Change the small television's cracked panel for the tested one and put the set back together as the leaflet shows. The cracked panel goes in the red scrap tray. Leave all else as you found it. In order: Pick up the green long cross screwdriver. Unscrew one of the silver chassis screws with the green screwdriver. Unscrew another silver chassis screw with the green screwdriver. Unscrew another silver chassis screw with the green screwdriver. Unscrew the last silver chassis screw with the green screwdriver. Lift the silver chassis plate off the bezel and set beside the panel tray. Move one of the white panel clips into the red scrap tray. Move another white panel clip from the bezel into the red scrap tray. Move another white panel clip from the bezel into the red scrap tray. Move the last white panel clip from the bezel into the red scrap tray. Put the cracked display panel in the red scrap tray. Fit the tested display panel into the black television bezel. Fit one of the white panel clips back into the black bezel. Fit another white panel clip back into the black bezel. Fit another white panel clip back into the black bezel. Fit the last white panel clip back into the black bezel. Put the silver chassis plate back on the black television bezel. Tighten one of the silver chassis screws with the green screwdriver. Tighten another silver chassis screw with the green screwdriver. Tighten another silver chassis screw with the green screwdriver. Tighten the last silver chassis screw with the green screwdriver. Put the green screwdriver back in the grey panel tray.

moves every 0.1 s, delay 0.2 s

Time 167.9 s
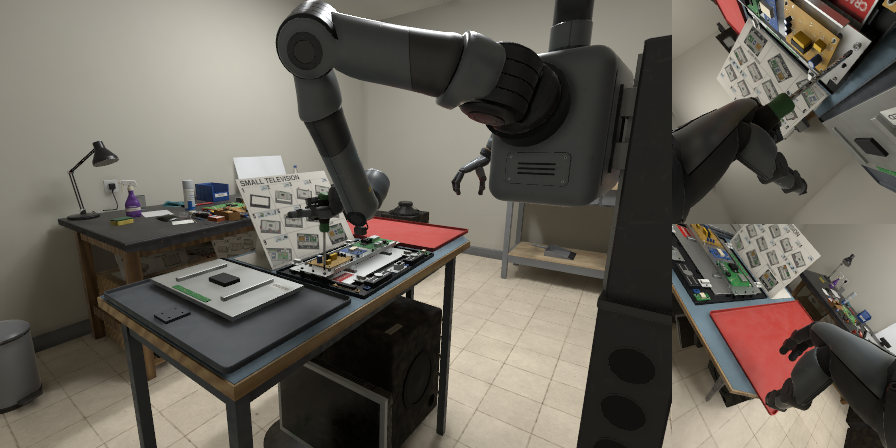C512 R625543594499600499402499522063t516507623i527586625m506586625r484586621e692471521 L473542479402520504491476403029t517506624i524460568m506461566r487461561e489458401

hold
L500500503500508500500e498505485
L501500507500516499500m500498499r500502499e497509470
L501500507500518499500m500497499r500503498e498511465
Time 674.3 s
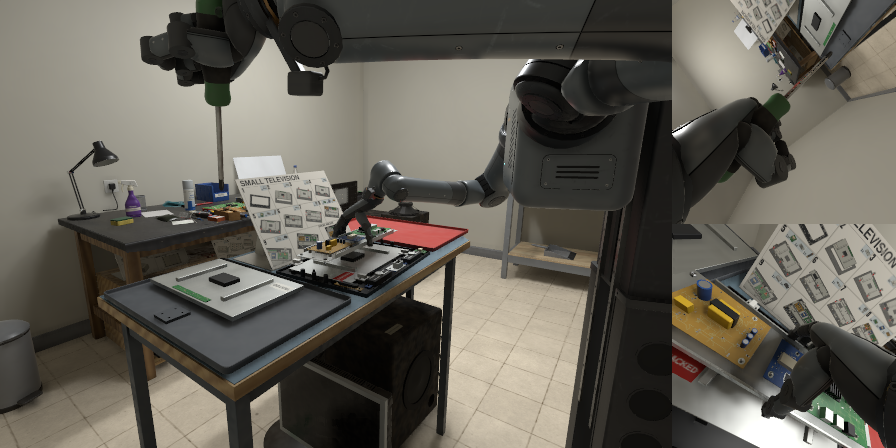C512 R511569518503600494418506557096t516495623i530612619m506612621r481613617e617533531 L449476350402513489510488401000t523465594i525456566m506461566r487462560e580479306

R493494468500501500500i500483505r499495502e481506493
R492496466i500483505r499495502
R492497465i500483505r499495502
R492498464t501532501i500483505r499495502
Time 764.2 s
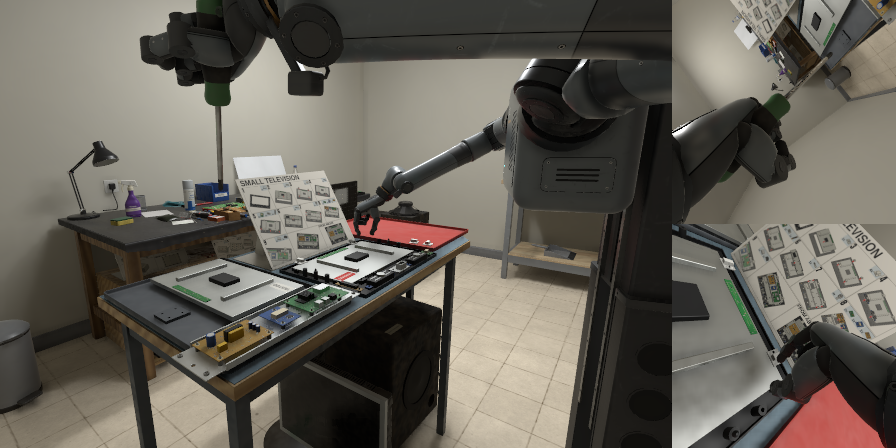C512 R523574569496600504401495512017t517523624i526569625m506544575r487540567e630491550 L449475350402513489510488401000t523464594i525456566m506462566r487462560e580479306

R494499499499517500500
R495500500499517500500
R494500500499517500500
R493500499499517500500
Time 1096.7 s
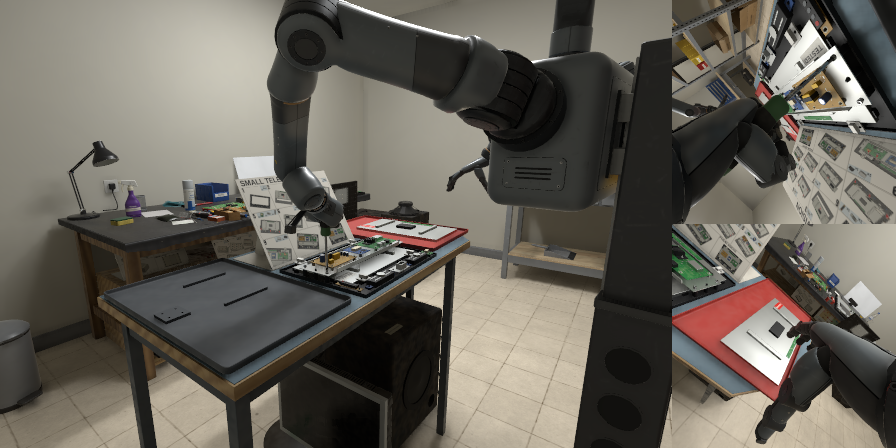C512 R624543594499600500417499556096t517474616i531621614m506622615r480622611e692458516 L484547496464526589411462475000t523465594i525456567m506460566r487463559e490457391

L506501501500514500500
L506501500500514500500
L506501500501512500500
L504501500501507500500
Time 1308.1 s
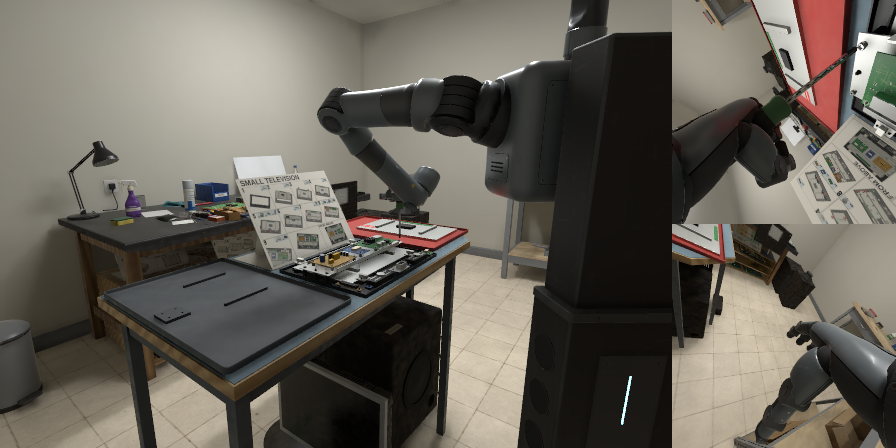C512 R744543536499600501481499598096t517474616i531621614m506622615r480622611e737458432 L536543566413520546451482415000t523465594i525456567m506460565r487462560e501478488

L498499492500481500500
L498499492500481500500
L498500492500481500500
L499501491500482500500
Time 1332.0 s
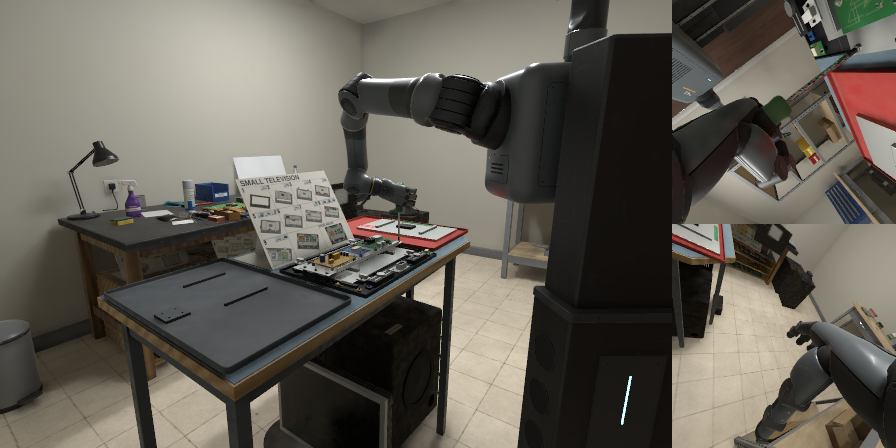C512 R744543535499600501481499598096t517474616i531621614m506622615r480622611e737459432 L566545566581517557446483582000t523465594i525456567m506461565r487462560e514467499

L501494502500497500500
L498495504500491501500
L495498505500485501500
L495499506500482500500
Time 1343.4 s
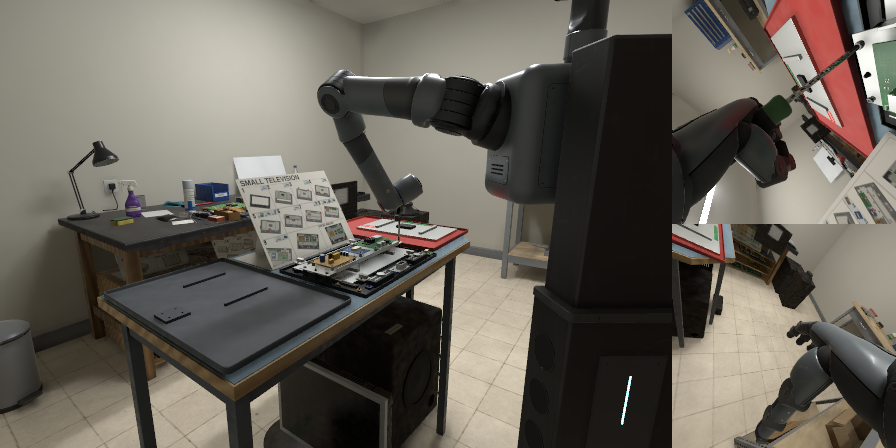C512 R744543535499600501481499598096t517474616i531621614m506622615r480622611e737459432 L541544570439514578421485441000t523464594i525456567m506460566r487461561e501467485

L506501504500515500500e488506484
L507502504500518500500e489507483
L508502503500519500500e491505485
L508502503500519500500
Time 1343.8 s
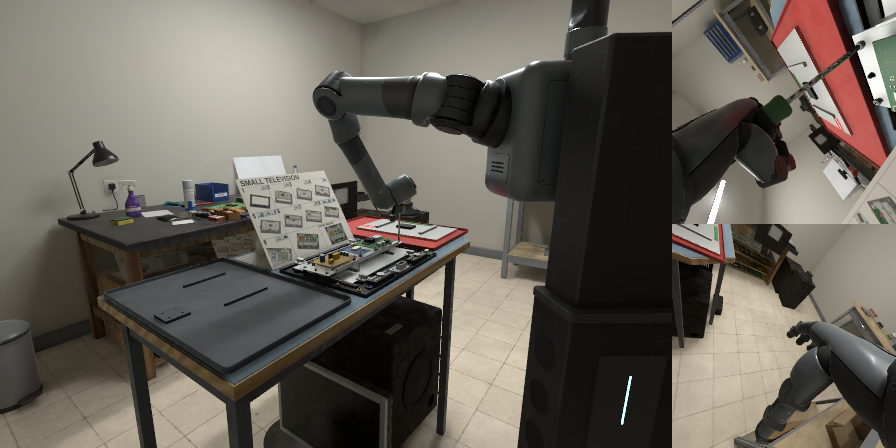C512 R744543536499600501481499598096t517474616i531621614m506622615r480622611e737458432 L543544572451514586413486453000t523464594i525456567m506460566r487461561e498469481

L509502503500519500500
L509502502500520500500
L509502500500520500500
L509502499500519501500
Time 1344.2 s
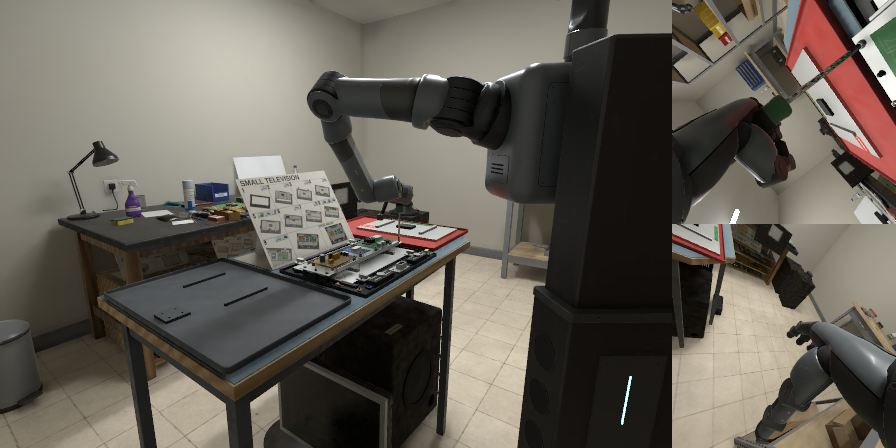C512 R744543535499600501481499598096t517474616i531621614m506622615r480622611e737459432 L548544574477514596403486479000t523464594i525456567m506461566r487461561e495470477

L508502499500519501500
L508502498500519500500
L508502498500519500500
L509502498500519500500
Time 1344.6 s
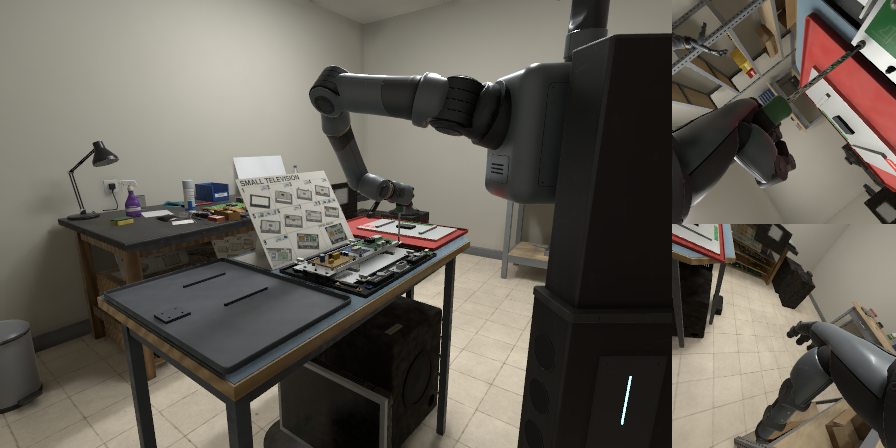C512 R744543535499600501481499598096t517474616i531621614m506622615r480622611e737459432 L553544574505514599401485507000t523464594i525456567m506461566r487461561e497466479

L508502497500519500500e509499514
L508503497500519500500e509501514
L508503496500519500500
L507502495500519500500
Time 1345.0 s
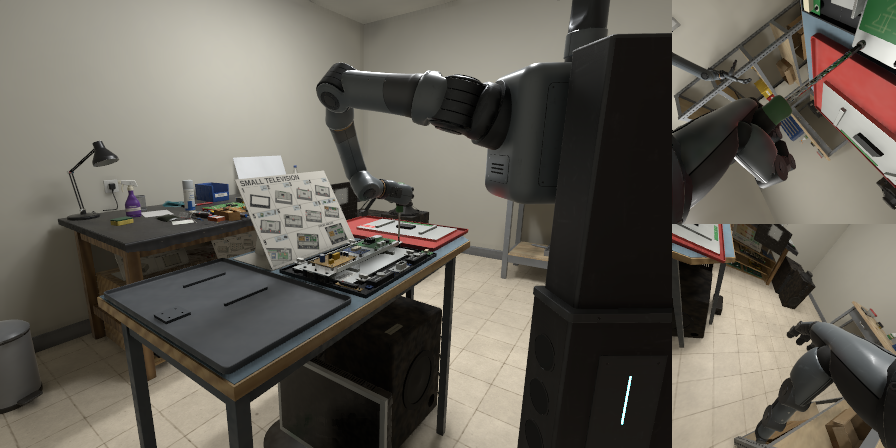C512 R744543535499600501481499598096t517474616i531621614m506622615r480622611e737459432 L558544573532514594407485534000t523464594i525456567m506461566r487461561e501464484

L507502494500519500500
L507502494501519499500
L507502493501520499500
L506502493500519499500
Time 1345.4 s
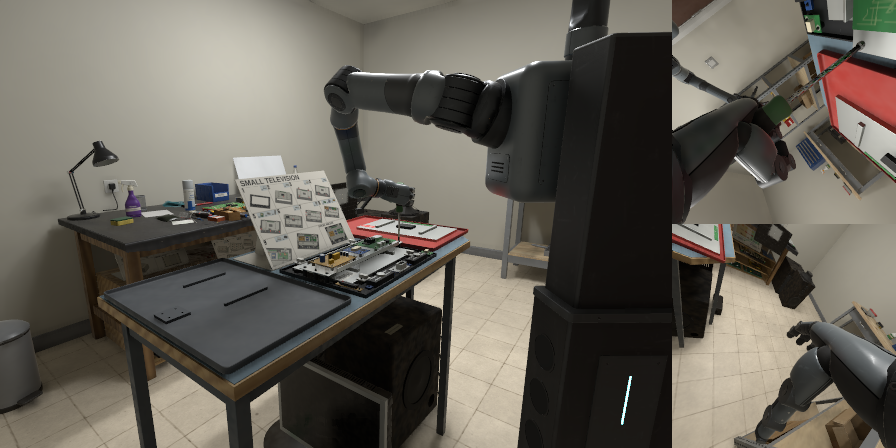C512 R744543535499600501481499598096t517474616i531621614m506622615r480622611e737458432 L562545571557515581420485559000t523464594i525456567m506461566r487461561e506465491

L505502493500517499500
L504501494501514499500
L502501496501508499500e509502507
hold
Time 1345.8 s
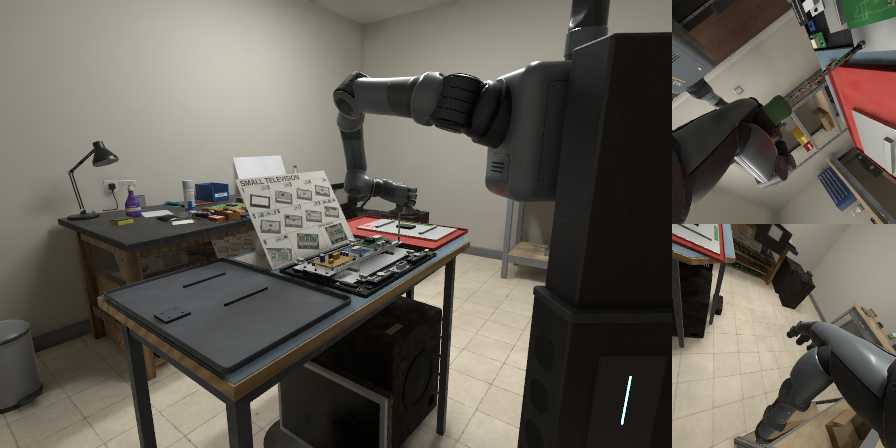C512 R744543535499600501481499598096t517474616i531621614m506622615r480622611e737458432 L566545567577515562439485578000t523464594i525456567m506461566r487461561e511467497

hold
hold
L500499501500500500500
L501497502499499500500
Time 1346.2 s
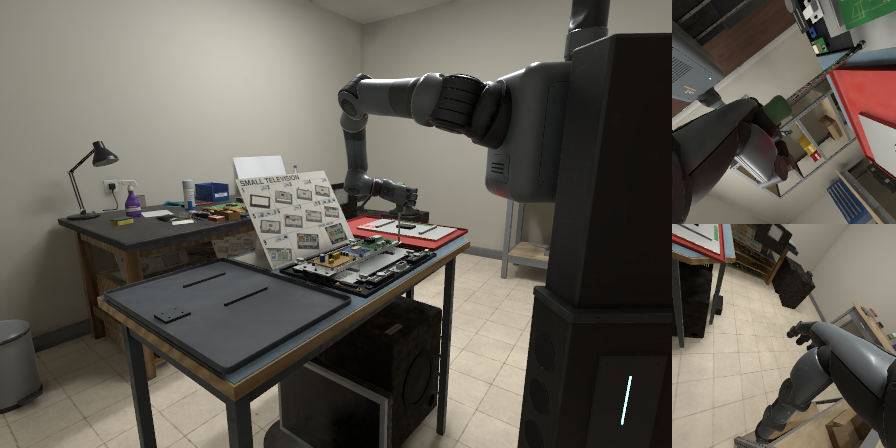C512 R744543535499600501481499598096t517474616i531621614m506622615r480622611e737459432 L567545566581515557445485582000t523464594i525456567m506461566r487461561e514468499

L501495502499498499500
L499494502500496500500m500497498r500502497
L497495503500491500500m500496498r500504496
L496496505500485500500
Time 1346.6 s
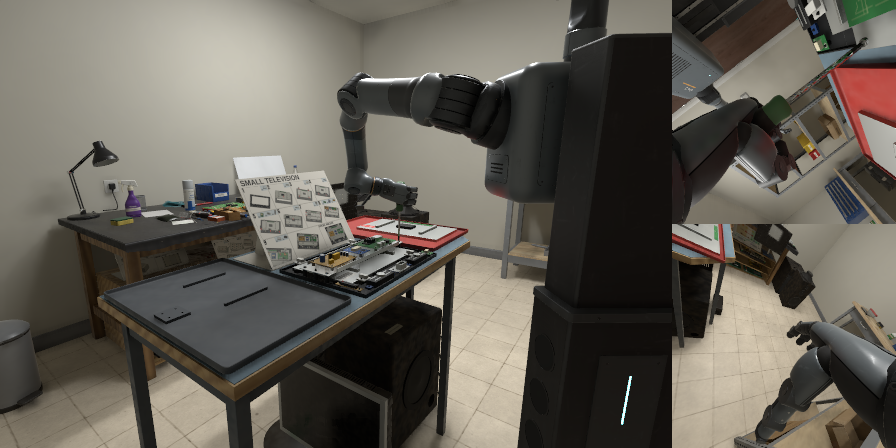C512 R744543536499600500481499598096t517474616i531621614m506622615r480622611e737459432 L567544567579515559443486581000t523464594i525456567m506461566r487461561e513467499

L495498507500482500500m500497497r500503495
L493499506500482500500m500498496r500501495
L492499505500482500500m500499494r500499495
L492499505500481500500
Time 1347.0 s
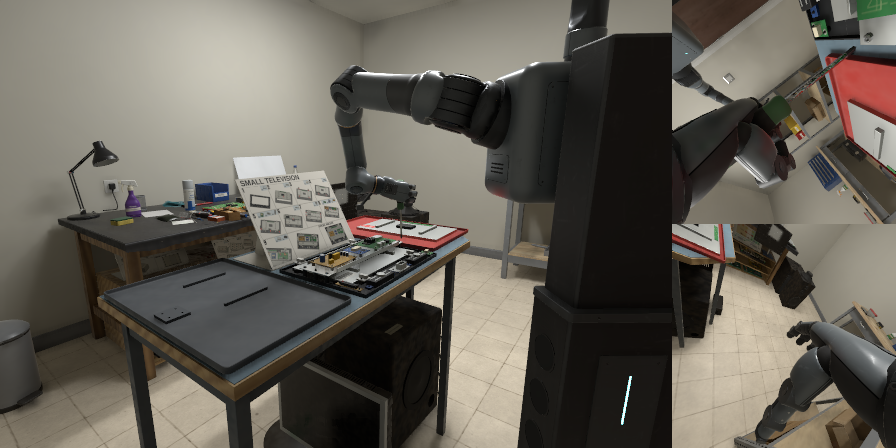C512 R744543535499600501481499598096t517474616i531621614m506622615r480622611e737459432 L564542570564515575426486566000t523464594i525456567m506459567r487465559e509464494

L493499504500482500500
L492500503500482500500m500501498r500496501
L492500503500482500500m500501497r500495502e484505480
L492501502500482500500m500501495r500494502
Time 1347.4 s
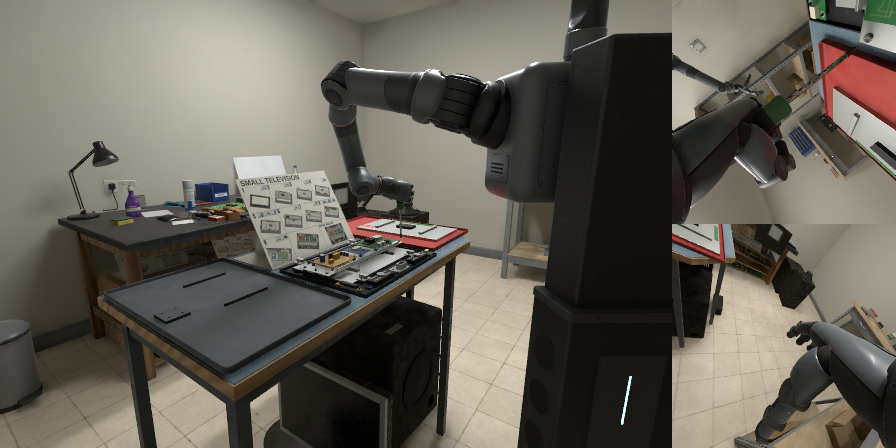C512 R744543535499600501481499598096t517474616i531621614m506622615r480622611e737459432 L560542573541515590411486543000t523464594i525457567m506459566r487465559e503462487

L491500501500481500500m500501493r500494502
L491499501500481500500r500495501
L491499501500482500500m500501492r500496499
L492500500500482500500
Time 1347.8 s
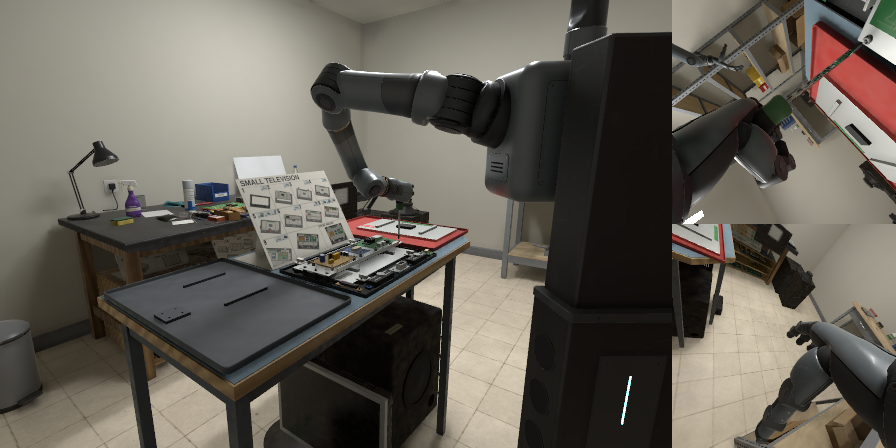C512 R744543535499600501481499598096t517474616i531621614m506622615r480622611e737458432 L555542574514515598402486516000t523464594i525456567m506459567r487461561e498465480

L492500500500482500500
L492500499500482500500
L491500499500482500500
L491500498501482500500
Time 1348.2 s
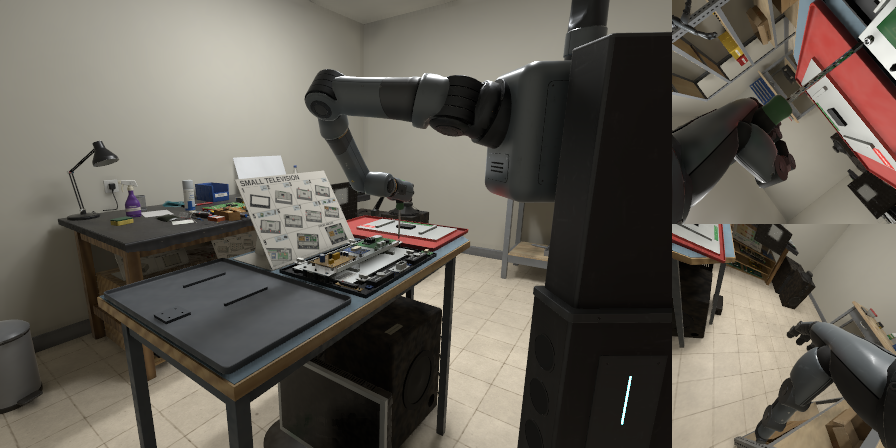C512 R744543535499600501481499598096t517474616i531621614m506622615r480622611e737458432 L550542574486515598402485489000t523464594i525456567m506459566r487461561e494469474

L491499497501481500500
L491500496501481500500e504503508
L491500496500481500500
L493498497500482500500
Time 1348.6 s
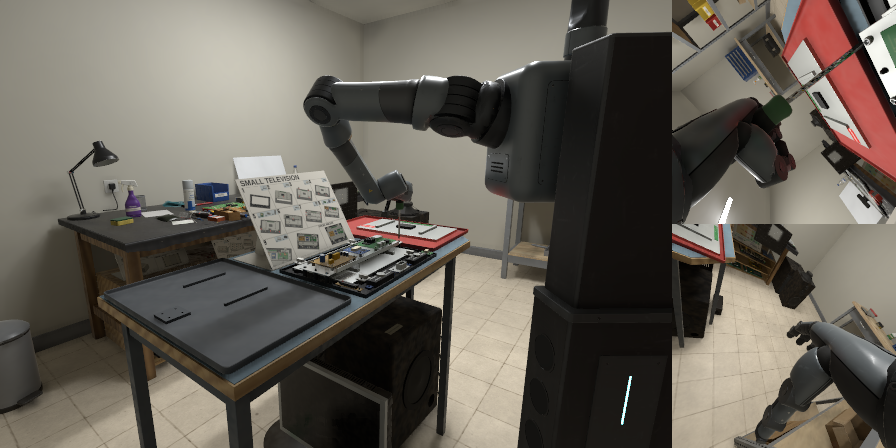C512 R744543535499600501481499598096t517474616i531621614m506622615r480622611e737458432 L545542573460516590409486462000t523464594i525456567m506460566r487461561e493473474

L495499497501489500500
L499500498501496501500
hold
hold
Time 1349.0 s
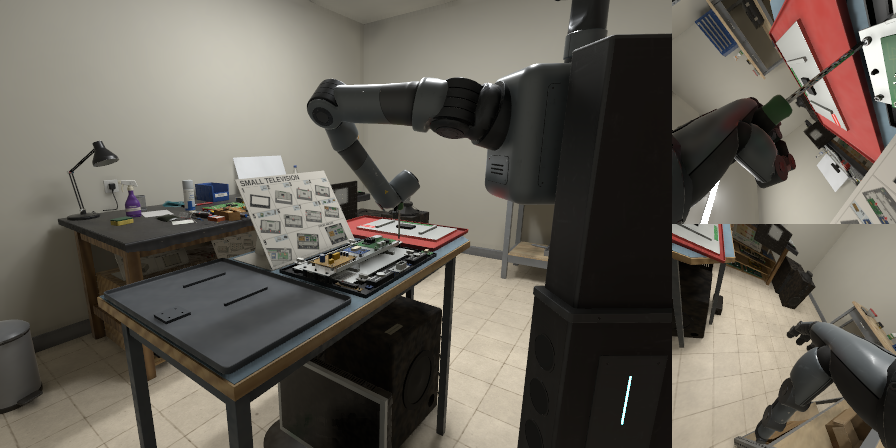C512 R744543536499600501481499598096t517474616i531621614m506622615r480622611e737459432 L542543571443515581418485445000t523464594i525456567m506460566r487461561e495474477

L497499499500492499500
L494499497500484499500
L494500495500482500500
L494500494500481501500
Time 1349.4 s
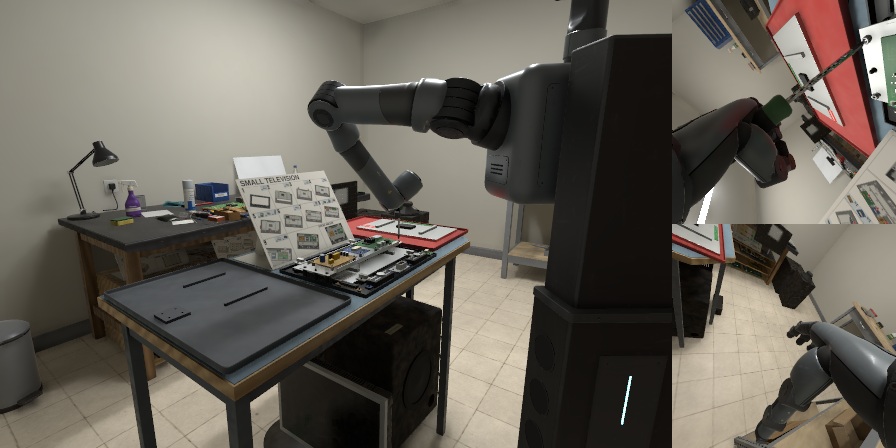C512 R744543535499600501481499598096t517474616i531621614m506622615r480622611e737459432 L540542571437516576423486438000t523464594i525456567m506460566r487461561e495475478

L494500493500481500500
L494501493500481500500
L495500493500481500500e512509518
L496499493500481500500e514508518
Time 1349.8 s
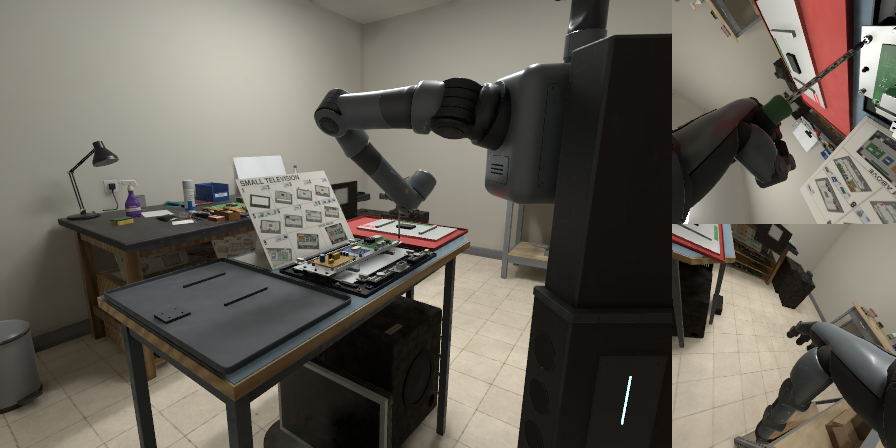C512 R744543536499600501481499598096t517474616i531621614m506622615r480622611e737459432 L537543567418516556442485420000t523464594i525456567m506460566r487461561e499479484

L496499492500481500500e513510516
Re500500500 L496499491500481500500e513511514
L497498491500481500500e514511514
L498499491500481500500
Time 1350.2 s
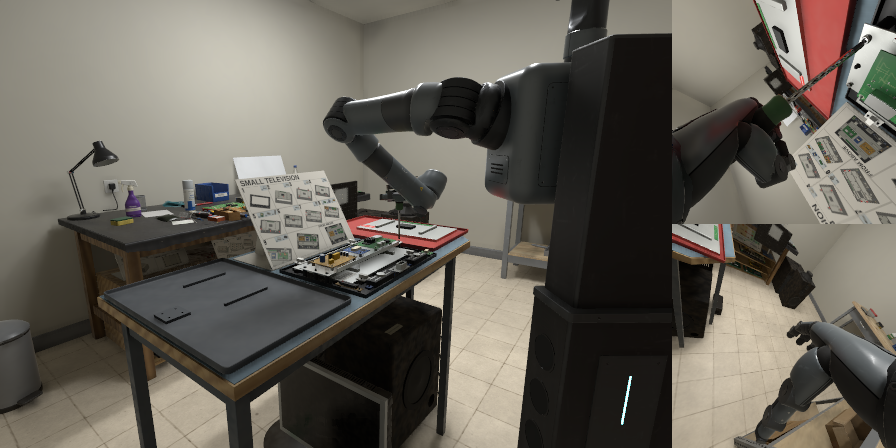C512 R744543535499600500481499598096t517474616i531621614m506622615r480622611e737459432 L534543563406515531467485407000t523464594i525456567m506460566r487461561e504482491

L500500491500481500500
L501499492500481500500e515509513
L503501492500483500500e522489520
L503500492500484500500e531464527
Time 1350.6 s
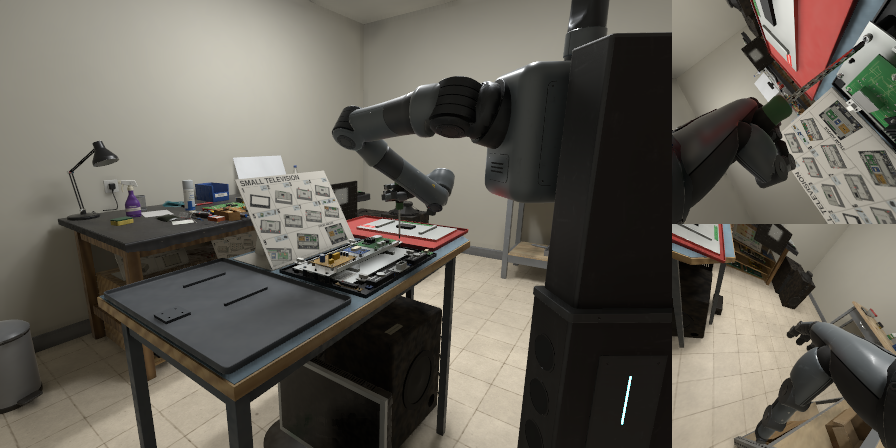C512 R744543535499600501481499598096t517474616i531621614m506622615r480622611e737458432 L534542558401515503495485401000t523464594i525456567m506460566r487461561e509487496

L501498493501483500500e536457525
Re500498501 L500498492501482500500m500500498r500503497e535466519
L501499492500481499500r500504496e532476515
L501499492500481499500m500499497r500504496e529482512
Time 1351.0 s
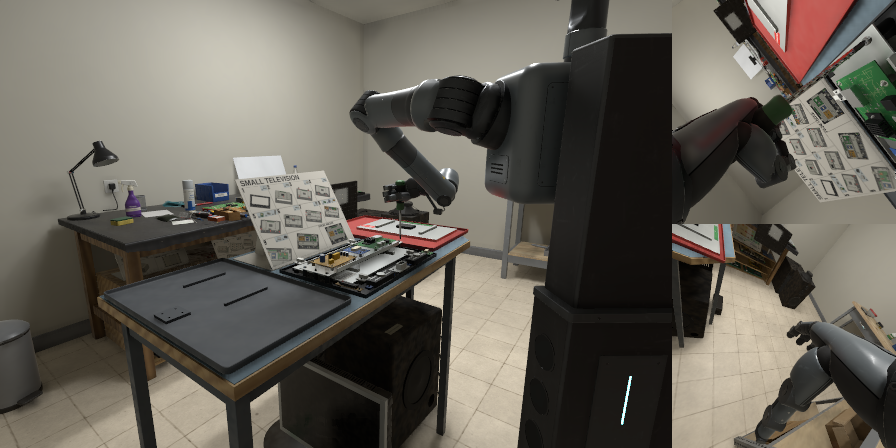C512 R744543535499600501481499598096t517474616i531621614m506622615r480622611e737459432 L534543553403515479519485403000t523464594i525456567m506460566r487461561e522477506

L502500492500481499500m500498495r500503495e527488509
L504500492501481499500r500501495e526491508
L505500493501483499500m500499494r500498495e521494506
L504500495500486499500e516496504
